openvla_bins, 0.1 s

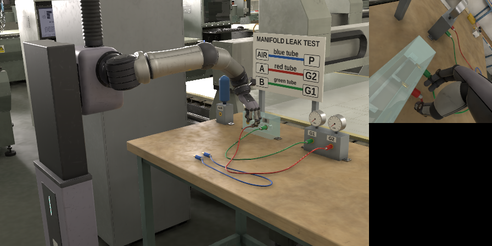R 265 -5 1752, 0 90 43, 49 37 -79, 30, tips 13 18 104, 20 61 105, 5 61 105, -8 34 55. Base. Camera 569, -4 -96 -29

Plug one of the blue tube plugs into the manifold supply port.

119 125 119 128 128 128 95 128 128 128 128 128 128 128 128 128 128 128 128 128 128 128
